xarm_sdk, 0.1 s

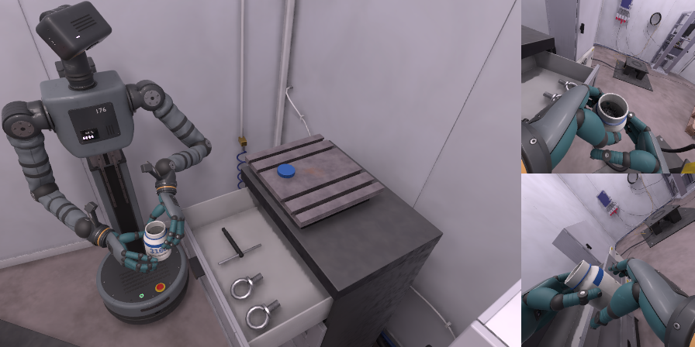R 457 38 212, 28 95 -16, 96 -27 5, 96, tips 15 -12 123, 21 106 124, 4 106 125, -13 107 122, -28 104 102. L 460 51 244, 37 -71 -60, -88 -47 1, 62, tips 15 -9 124, 21 -85 125, 3 -87 125, -13 -86 121, -28 -82 109. Camera 1119 -20 1017, -64 41 -65, 50 86 4
right.set_servo_cartesian([457.0, 38.3, 211.6, 163.9, -80.6, 90.1])
right.set_gripper_position(850)
right.move_thumb(15.0, -12.0, 123.1)
right.move_index(21.1, 105.7, 124.2)
right.move_middle(4.0, 106.2, 125.3)
right.move_ring(-12.5, 106.7, 121.6)
right.move_little(-28.2, 104.4, 102.2)
left.set_servo_cartesian([460.2, 51.3, 243.6, 179.0, -53.1, -61.2])
left.set_gripper_position(548)
left.move_thumb(14.8, -9.5, 124.5)
left.move_index(21.0, -85.3, 125.4)
left.move_middle(3.4, -87.4, 125.1)
left.move_ring(-12.9, -85.9, 121.5)
left.move_little(-27.7, -81.9, 109.1)

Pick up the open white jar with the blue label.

right.set_servo_cartesian([459.0, 47.6, 209.9, 164.2, -80.6, 89.7])
right.move_thumb(14.9, -11.9, 123.1)
right.move_ring(-12.6, 106.7, 121.6)
left.set_servo_cartesian([459.7, 51.8, 246.1, 179.1, -53.1, -61.3])
left.set_gripper_position(415)
left.move_thumb(19.7, -51.5, 113.5)
left.move_index(20.2, -61.4, 122.4)
left.move_middle(4.0, -73.4, 123.0)
left.move_ring(-12.5, -80.0, 121.6)
